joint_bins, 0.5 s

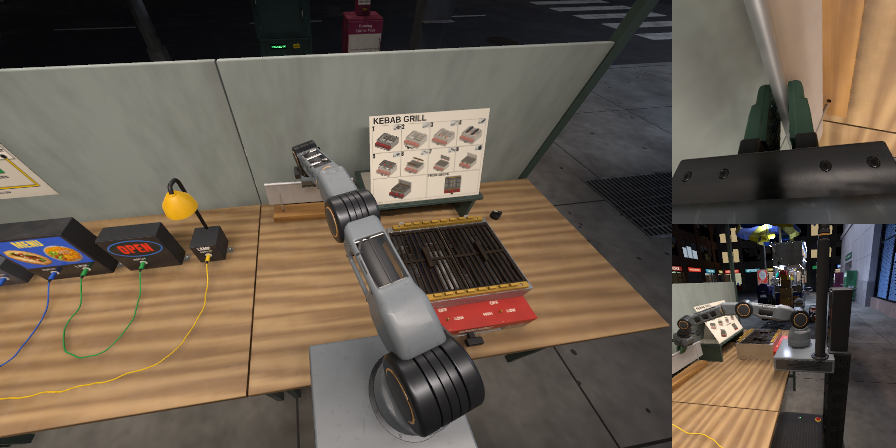R joints -14 71 36 -8 51 -70, 758 151 178, 40 -1 -91, -91 4 -40, 12. Torso joints 579. Base. Head -8 50. Camera 17 156 802, 64 -9 -77, -14 -99 0

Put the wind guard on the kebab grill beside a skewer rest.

128 126 128 128 130 127 1 128 128 128 128 128 128
